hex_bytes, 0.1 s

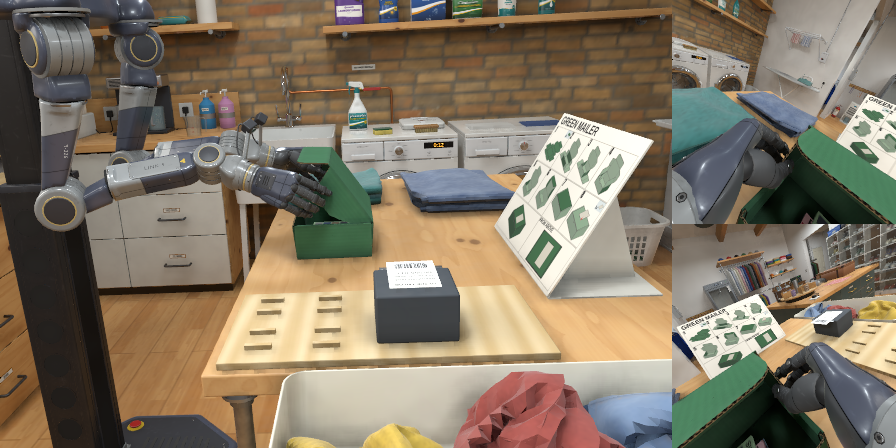R -48 288 1200, 78 51 38, 50 -13 -86, 0, tips 20 41 123, 27 59 128, 3 52 125, -12 46 120, -28 49 110. L -40 289 1431, 75 51 -42, -55 13 -82, 0, tips 18 -44 123, 21 -61 126, 2 -56 127, -12 -45 120, -27 -49 110. Base. Camera 1283, -1 28 96, 100 5 0

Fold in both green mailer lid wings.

7D37EE800800800800FFF8008008008008008008008008008008008008008008007E08197FF800800800FFF800800800800800800800800800800800800800800800800800800
